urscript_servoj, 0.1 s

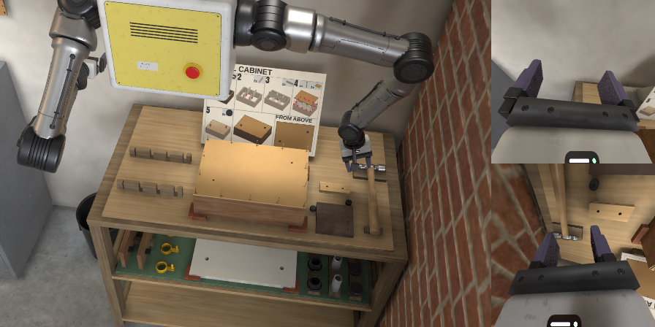R joints 25 84 -103 107 16 -41 66, 130 -565 172, 2 -31 -95, -15 94 -31, 54. L joints -54 7 19 141 36 -12 158, 249 342 392, 97 5 -22, 3 -100 -8, 94. Torso joints 609. Base. Camera -1106 -267 1416, 69 4 -73, 11 -99 5
servoj([0.4384, 1.4745, -1.7991, 1.8611, 0.2817, -0.7211, 1.1578]) # right
rq_move(108) # right
servoj([-0.9400, 0.1173, 0.3264, 2.4572, 0.6277, -0.2136, 2.7521]) # left
rq_move(0) # left
set_torso([0.609])
set_base([0.000, 0.000, 0.0000])

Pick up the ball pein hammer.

servoj([0.4591, 1.4507, -1.7999, 1.7904, 0.3433, -0.7124, 1.2278]) # right
rq_move(94) # right
servoj([-0.9395, 0.1178, 0.3261, 2.4560, 0.6278, -0.2127, 2.7519]) # left
